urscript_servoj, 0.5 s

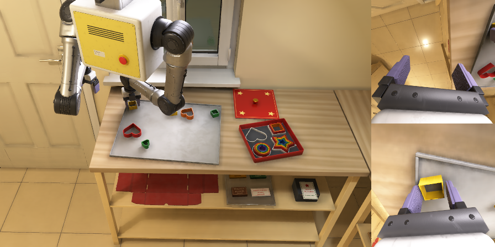R joints 4 -4 -67 84 2 -89 29, 203 121 33, 0 0 -100, 63 -78 0, 53. L joints -42 -9 25 138 10 -96 -24, 111 324 148, 0 0 -100, 0 -100 0, 94. Torso joints 653. Base. Camera -1067 -747 1319, 66 29 -69, 40 -92 0
servoj([0.0669, -0.0710, -1.1769, 1.4674, 0.0354, -1.5561, 0.4993]) # right
rq_move(111) # right
servoj([-0.7290, -0.1585, 0.4363, 2.4101, 0.1768, -1.6826, -0.4103]) # left
rq_move(0) # left
set_torso([0.653])
set_base([0.000, 0.000, 0.0000])

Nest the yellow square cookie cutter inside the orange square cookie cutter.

rq_move(127) # right
set_base([0.000, 0.000, -0.0002])
